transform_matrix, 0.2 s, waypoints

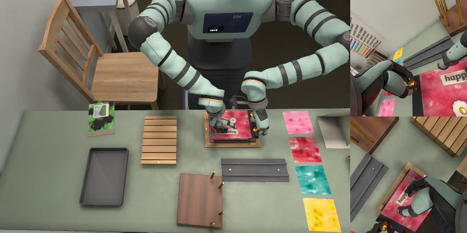R 550 -2 90, 18 80 -57, -13 -55 -82, 36, tips 13 15 105, 20 63 105, 5 63 106. L 551 99 81, 1 0 -100, -87 -49 -1, 10, tips 12 -27 104, 21 -49 105, 5 -49 105. Base. Camera 892 -163 883, -45 -6 -89, -2 100 -5
right matrix: 0.976 -0.126 0.179 0.550 -0.219 -0.553 0.804 -0.002 -0.003 -0.824 -0.567 0.090; gripper: 0.036; thumb: 0.013 0.015 0.105; index: 0.020 0.063 0.105; middle: 0.005 0.063 0.106
left matrix: 0.495 -0.869 0.005 0.551 -0.869 -0.495 0.003 0.099 0.000 -0.006 -1.000 0.081; gripper: 0.010; thumb: 0.012 -0.027 0.104; index: 0.021 -0.049 0.105; middle: 0.005 -0.049 0.105
base: 0.000 0.000 0.000

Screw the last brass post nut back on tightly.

right matrix: 0.976 -0.126 0.180 0.550 -0.219 -0.551 0.805 -0.002 -0.002 -0.825 -0.565 0.088; gripper: 0.040; index: 0.020 0.064 0.105; middle: 0.005 0.070 0.106
left matrix: 0.495 -0.869 0.003 0.551 -0.869 -0.495 0.003 0.099 -0.001 -0.004 -1.000 0.081; gripper: 0.000; thumb: 0.014 -0.036 0.101; index: 0.019 -0.044 0.103; middle: 0.005 -0.045 0.103
